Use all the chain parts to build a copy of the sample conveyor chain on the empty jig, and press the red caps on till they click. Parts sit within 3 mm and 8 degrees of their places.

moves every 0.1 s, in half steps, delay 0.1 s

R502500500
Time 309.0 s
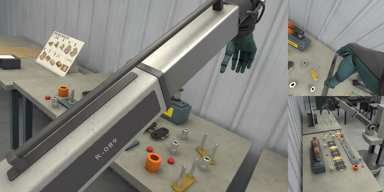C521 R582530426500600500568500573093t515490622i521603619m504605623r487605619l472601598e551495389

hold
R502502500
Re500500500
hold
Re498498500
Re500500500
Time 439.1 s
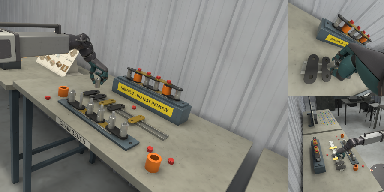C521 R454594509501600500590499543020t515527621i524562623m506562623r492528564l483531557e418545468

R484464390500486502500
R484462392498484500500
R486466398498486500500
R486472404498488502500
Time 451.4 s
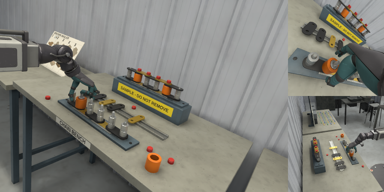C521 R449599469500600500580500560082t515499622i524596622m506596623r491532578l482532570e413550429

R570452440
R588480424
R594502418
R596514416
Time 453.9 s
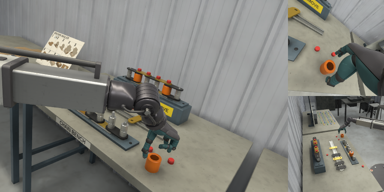C521 R533603393500600500580500560082t515499622i524596622m506596623r491532579l482532570e488553370

hold
R500500502
hold
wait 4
R500522500t500503500i500497501m500497500
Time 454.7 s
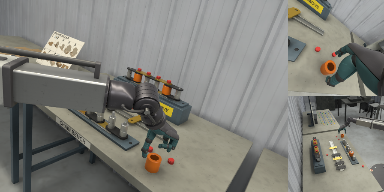C521 R533603394500600500580500560082t515499622i524596622m506596623r491532579l482532570e488553370

R500544500t500506500i500493501m500493500
R500548500t500510500i500490501m500490500
R500540500t500511500i500489501m500489500
R500524500t500509500i500489501m500489500
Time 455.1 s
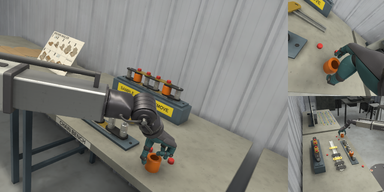C521 R532612393500600500580500560064t515508622i524586623m506587623r491532579l482532570e488561370

Rt500507500i500489500m500489500
Rt500505500i500489500m500488500
Rt500506500m500495500
Rt500507500m500495500
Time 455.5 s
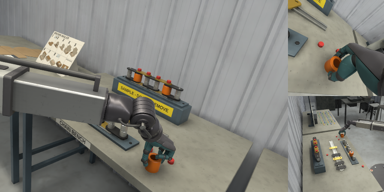C521 R533613393500600500580500560045t515514622i524574623m506575623r491532579l482532570e488562370

Rt500502499m500498499r500500499l501500500
Rt501510498i499493499m500493498r500499496l501499497
Rt502518496i499489498m499489497l502499496
Rm499490497r500499496
Rt502523495i499487498m500487497r500499496l502499496
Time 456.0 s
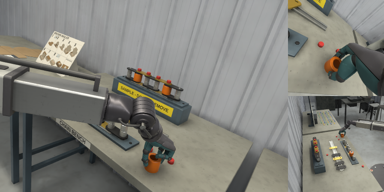C521 R533613393500600500580500560043t515515622i524572623m506573623r491531575l483531566e488562370

Rr500499496l501499496
Rm500488497r500499496l501499496
R498496502r500499496l501499496
R490472510r500499496l501500497
R480448522
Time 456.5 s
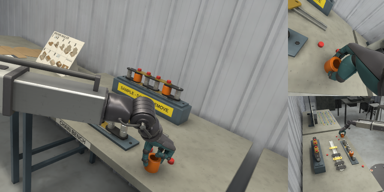C521 R532612394500600500580500560042t515515622i525571623m506572623r492529571l484530561e487560371

R460438542i498488498r500499496l500501498
R440440562500498502500
R428444572r500500496l500501498
R426446576
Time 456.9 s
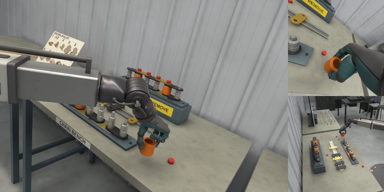C521 R522599404500600500580500560042t515515622i524572623m506572623r492528568l483530558e476549380

R424448578r500500496
R424450578
R424450576
R426452576
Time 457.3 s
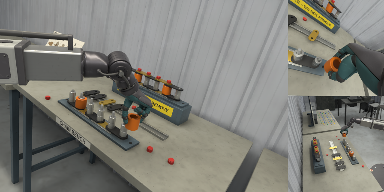C521 R505588420500600500580500560042t515515622i524572623m506572623r492528565l483531557e460540394

R430462572
R438478566
R456510546
R476534526
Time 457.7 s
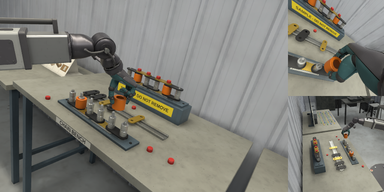C521 R491581435500600500580500560042t515515622i524572623m506572623r492528565l483531557e448536404

R490530512
R498512504
hold
hold
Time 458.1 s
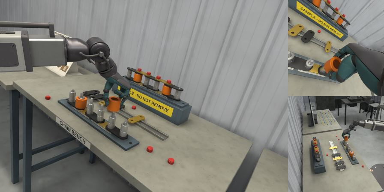C521 R488586437500600500580500560042t515515622i524572623m506572623r492528565l483531557e447540405

hold
hold
R502500500
hold
hold
R502500500
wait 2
R504516502
R506530504
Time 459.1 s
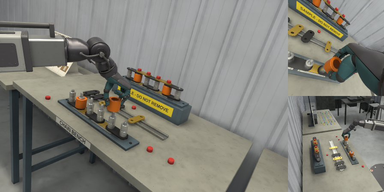C521 R489586437500600500580500560042t515515622i524572623m506572623r492528565l483531557e448541405

R506536502
R502534500
R500530500
R500526500
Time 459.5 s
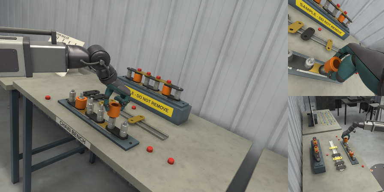C521 R489594437499600500580500560042t515515622i524572623m506572623r492528565l483531557e448547405

R502532500
R502542500
R502542500
R500538500
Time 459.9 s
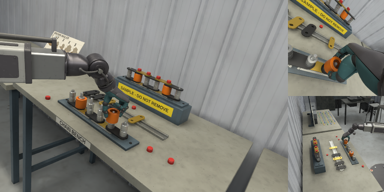C521 R489602437499600500580500560042t516515622i524572623m506572623r492528565l483531557e448553405

R500526500
R500516500
R502508500
hold
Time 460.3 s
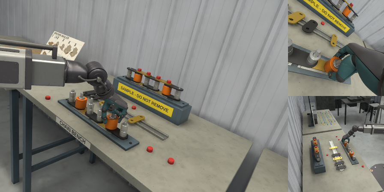C521 R489607437499600500580500560042t516515622i524572623m506572623r492528565l483531557e448557405

hold
Rt500517496i498490498m500491497
R500492500t500506499i499497499m500497499r500500499
R500466500t500499500i500501500m500501500r500500501l500500501
R502438500r499500500l500500499
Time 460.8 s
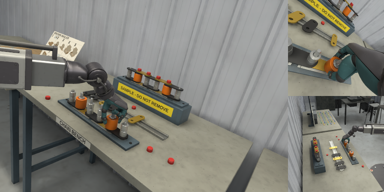C521 R489606437500600500580500560043t516515622i524573623m506573623r492528565l483531557e448554405

R502422500t500499500m500501500r500500499l501500500
R502422500t500499500i500501500r500500499l501500500
R500450500t500497500i500503500m500503500
Rt500494500i500508500m500508500r500500503l500499504
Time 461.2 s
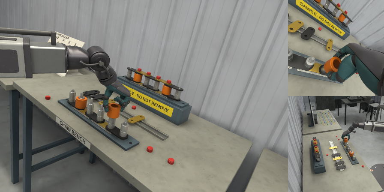C521 R489590437500600500580500560047t516513622i524574623m506575623r492528565l483531556e448542405

R502500502t500493500i500512500m500511500r500501506l499500508
Rt499492500i500513500m500512500l499500507
Rt499491500i499512499m500511500l499502510
Rt499490499i499510498m500511499r499501503
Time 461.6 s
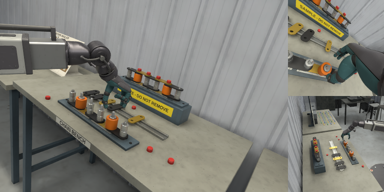C521 R489589437500600500580500560068t515504622i524587623m506587623r492529571l482531563e448542405

Rt500494500r499501503
Ri500504499
Rt500499500i500503499m500503500r500500503l501501502
Rt500497500i499505499m499504501r499505520l500501510
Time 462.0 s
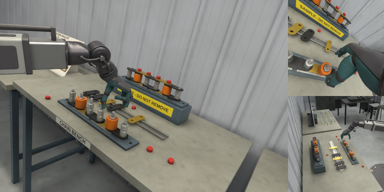C521 R489589437500600500580500560084t515496622i523595622m506596622r491530575l481532569e448542405

Rt500495500i498507498m498507501r496531543l496518529
Rt500494500i498506498m498507500r495563543l491548534
Rm498505500r496564526l490562521
Rr500543505l492552503
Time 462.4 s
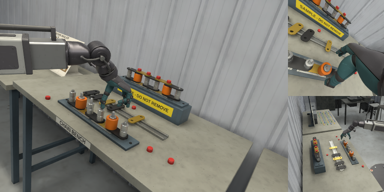C521 R489589437500600500580500560093t515491622i522602619m505603623r487571622l475560603e448542405

Rr501519497l499524496
Ri500501500r501510497l501509496
Rt500507500i500494502m500494501r499504498l500497501
Rt499509500i500491502m500491501r499498500l499496502
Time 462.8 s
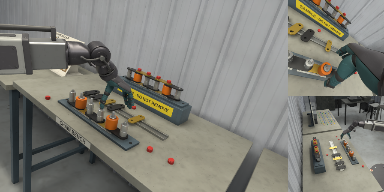C521 R489589437500600500580500560093t515490622i521603619m504605623r488603620l472598601e448542405

Rt499509500i500491502m499491501
Rt499507500i500491502m499491501r500494501l500497501
Rt500506500i500491501m500491500r500495501l500497501
Rt500505500i500491501m501491500r500495501l501497501
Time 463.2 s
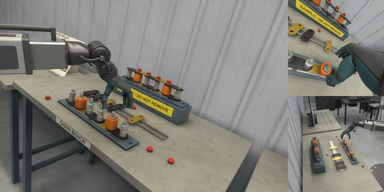C521 R489589437500600500580500560077t514500622i521592622m503593625r487598621l471592603e448542405

Rt500504500i500492501m501491500r500496500l501497501
Rt500504500i500494500m501491499r500497500l501497501
Rm501491499r500498500l500497501
Rt501504500m500491499r500497500l500497501
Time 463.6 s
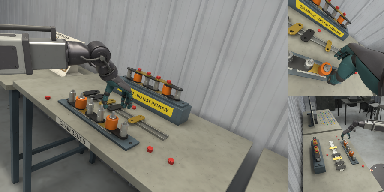C521 R489589437500600500580500560061t514506622i521582623m504582624r487593621l472589604e448542405

Rt501504499m500491498r500497500l501497501
Rt501503500m500491498r500497500l501497501
Rm500491498r500497500l501497501
R500498510500508500500m500482493r501494499l500500501
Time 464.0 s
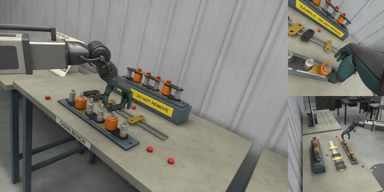C521 R489589437500600500580500560051t515510622i521581622m504571622r487590621l472585605e448542405

R500496534502528500500m500482493
R498500558502542502500m501483492r500495499
R498512572502548502500m501484490r500496499
R498522574502552500500m501485489
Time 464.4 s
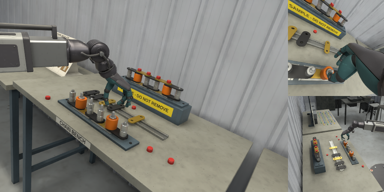C521 R489589446499600501591501541041t515510622i521581622m505551614r487584620l472585605e445542419

R496528574502552500500m500486488
R496530576504552500500m500488487
R496528576504552500500m500489486
R498528574504552498500m500492487
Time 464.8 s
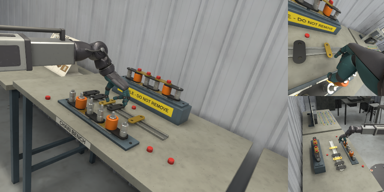C521 R488595462499600504600501503032t515510622i521581622m505533599r487582619l472585605e443547441

R498528574502552498500m500495489
R496528576502552500500m500498492
R496528574504550500500m500499493
R498528572504548498500m500500494
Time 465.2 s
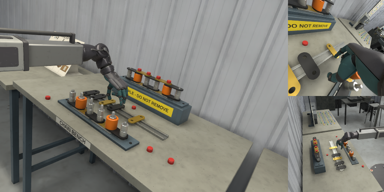C521 R487601479502600506593500464029t515510622i521581622m505527586r487582619l472585605e443553465

R498524566502544498500m500501494
R498518550502536500500m500501494
R500510524m500501494
R500502506500504500500m500501495
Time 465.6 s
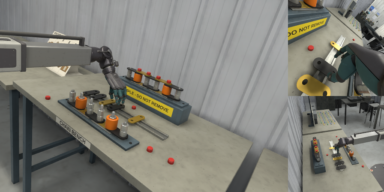C521 R486606491505600507579500438029t515510622i521581622m505528578r487582619l472585605e445556481

hold
hold
R502500498
hold
hold
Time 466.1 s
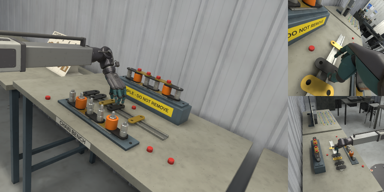C521 R486606491505600506579500438029t515510622i521581622m505529574r487582619l472585605e445556481

hold
R500526502
R500548504
R500550504
R500540502
